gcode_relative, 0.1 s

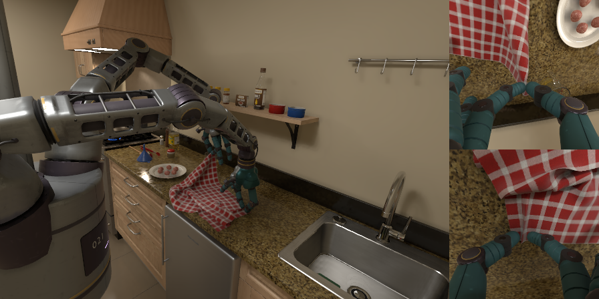R 682 442 30, 7 9 -99, -53 85 4, 15, tips 0 -24 231, 37 164 207, 0 19 234, -37 164 206. L 486 776 209, 0 25 -97, -70 69 18, 0, tips 0 18 231, 37 -125 232, 0 -8 234, -37 -124 232. Camera 541 -620 669, 2 95 -31, 100 0 7

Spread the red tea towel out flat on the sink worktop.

T1 G91 G1 X0.0 Y0.0 Z0.0 A0.0 B0.0 C0.0 S7.8
T1 M100 (thumb) 0.0 1.0 0.0
T1 M100 (middle) 0.0 -1.1 0.0
